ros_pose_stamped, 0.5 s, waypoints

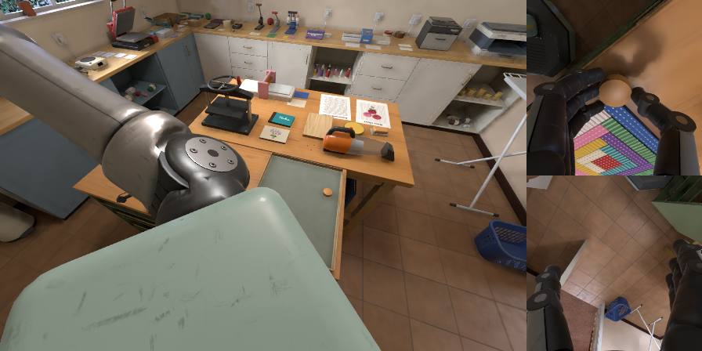R 389 -358 443, 0 0 -100, 0 100 0, 126, tips 0 -75 145, 23 74 147, 0 74 147, -23 74 147. L -141 606 42, 1 -4 -100, -7 100 -4, 36, tips 0 29 145, 23 -20 146, 0 -25 147, -23 -19 146. Base. Head 64 52. Camera 83 68 731, 27 55 -79, 90 -44 0
right_pose: {position: {x: 0.3890, y: -0.3575, z: 0.4430}, orientation: {x: 0.000, y: -1.000, z: 0.000, w: 0.001}}
right_gripper: {position: 0.1261}
right_thumb: {thumb_x: 0.0000, thumb_y: -0.0753, thumb_z: 0.1451}
right_index: {index_x: 0.0230, index_y: 0.0736, index_z: 0.1467}
right_middle: {middle_x: 0.0000, middle_y: 0.0736, middle_z: 0.1467}
right_ring: {ring_x: -0.0230, ring_y: 0.0736, ring_z: 0.1467}
left_pose: {position: {x: -0.1409, y: 0.6063, z: 0.0418}, orientation: {x: -0.037, y: 0.999, z: -0.019, w: 0.003}}
left_gripper: {position: 0.0360}
left_thumb: {thumb_x: 0.0000, thumb_y: 0.0287, thumb_z: 0.1451}
left_index: {index_x: 0.0230, index_y: -0.0197, index_z: 0.1458}
left_middle: {middle_x: 0.0000, middle_y: -0.0250, middle_z: 0.1470}
left_ring: {ring_x: -0.0230, ring_y: -0.0189, ring_z: 0.1460}
base: {forward: 0.0000, left: 0.0000, turn_left: 0.000}
head: {pan: 1.113, tilt: 0.906}

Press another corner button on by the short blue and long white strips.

right_pose: {position: {x: 0.3892, y: -0.3576, z: 0.4429}, orientation: {x: 0.000, y: -1.000, z: 0.000, w: 0.001}}
left_pose: {position: {x: -0.1402, y: 0.6060, z: 0.0385}, orientation: {x: -0.037, y: 0.999, z: -0.019, w: 0.003}}
left_gripper: {position: 0.0211}
left_thumb: {thumb_x: 0.0000, thumb_y: 0.0230, thumb_z: 0.1441}
left_index: {index_x: 0.0230, index_y: -0.0187, index_z: 0.1459}
left_middle: {middle_x: 0.0000, middle_y: -0.0180, middle_z: 0.1450}
left_ring: {ring_x: -0.0230, ring_y: -0.0188, ring_z: 0.1460}
head: {pan: 1.112, tilt: 0.906}
